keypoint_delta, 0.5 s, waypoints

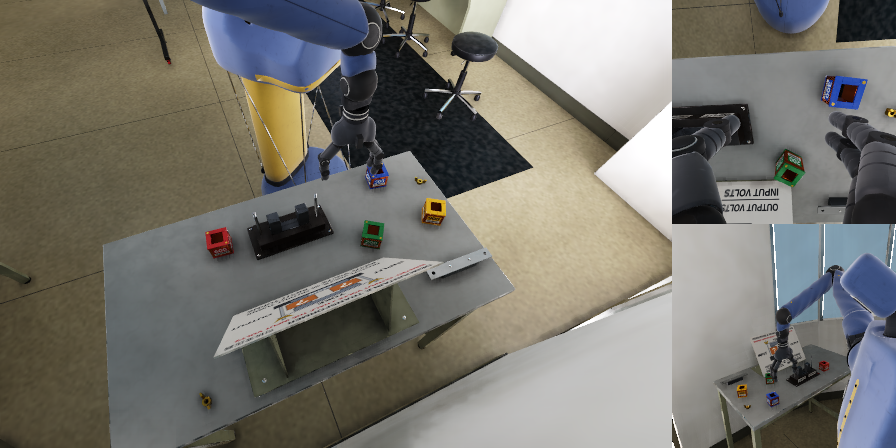R 55 651 599, -1 100 -1, 96 1 29, 117, tips 0 -70 177, 15 69 178, -15 69 178. Base. Camera 783, 2 84 54, 100 -3 0

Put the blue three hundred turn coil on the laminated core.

R588541568498502507509497502t500499500i500500500m500500500 B500500500
